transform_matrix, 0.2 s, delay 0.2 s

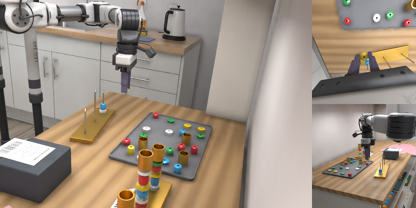R 604 156 120, 0 1 -100, 39 -92 -1, 25. Base. Camera 1141 -587 436, -45 81 -37, 85 52 9
matrix: 0.920 0.392 0.004 0.604 0.392 -0.920 0.012 0.156 0.009 -0.009 -1.000 0.120; gripper: 0.025
base: 0.000 0.000 0.000

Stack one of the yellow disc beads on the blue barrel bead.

matrix: 0.920 0.392 -0.002 0.544 0.392 -0.920 0.008 0.133 0.001 -0.008 -1.000 0.150; gripper: 0.021
